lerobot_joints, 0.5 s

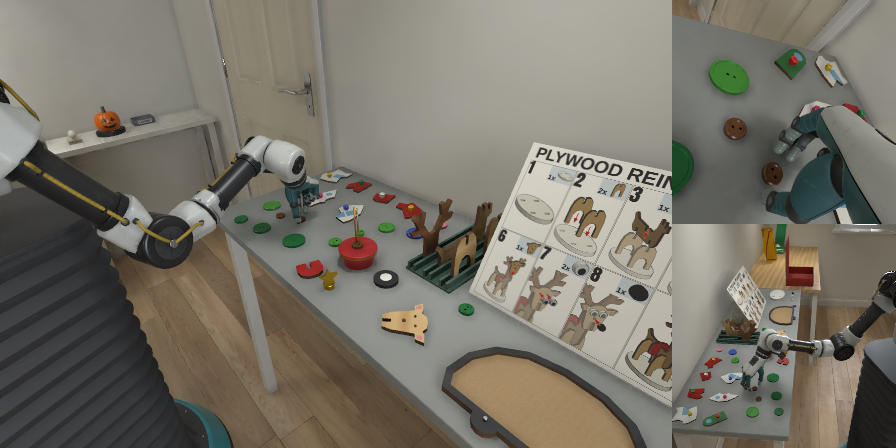R joints 28 9 83 24 -74 -25, 583 -247 803, 1 1 -100, 91 41 1, 38, tips 15 20 125, 24 73 125, 6 73 125, -10 40 66, -21 39 59. Torso joints 336. Base. Camera -139 -858 1297, 72 49 -50, 53 -85 -8
{"j1.pos": 28.0, "j2.pos": 9.0, "j3.pos": 83.3, "j4.pos": 24.3, "j5.pos": -74.3, "j6.pos": -25.0, "grip.pos": 39, "thumb_x.pos": 14.7, "thumb_y.pos": 20.1, "thumb_z.pos": 124.8, "index_x.pos": 24.3, "index_y.pos": 72.6, "index_z.pos": 125.2, "middle_x.pos": 6.0, "middle_y.pos": 72.9, "middle_z.pos": 125.0, "ring_x.pos": -9.9, "ring_y.pos": 40.0, "ring_z.pos": 66.0, "little_x.pos": -21.1, "little_y.pos": 38.7, "little_z.pos": 59.4, "t1.pos": 336.4, "forward.pos": 0.0, "left.pos": 0.0, "turn_left.pos": 0.0}

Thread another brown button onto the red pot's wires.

{"j1.pos": 27.7, "j2.pos": 8.8, "j3.pos": 81.7, "j4.pos": 24.3, "j5.pos": -72.7, "j6.pos": -25.7, "grip.pos": 39, "thumb_x.pos": 14.7, "thumb_y.pos": 20.8, "thumb_z.pos": 123.7, "index_x.pos": 24.2, "index_y.pos": 72.7, "index_z.pos": 125.2, "middle_x.pos": 6.0, "middle_y.pos": 73.0, "middle_z.pos": 125.0, "ring_x.pos": -10.0, "ring_y.pos": 40.1, "ring_z.pos": 66.1, "little_x.pos": -20.8, "little_y.pos": 38.6, "little_z.pos": 59.3, "t1.pos": 336.4, "forward.pos": -0.1, "left.pos": 0.1, "turn_left.pos": 0.0}
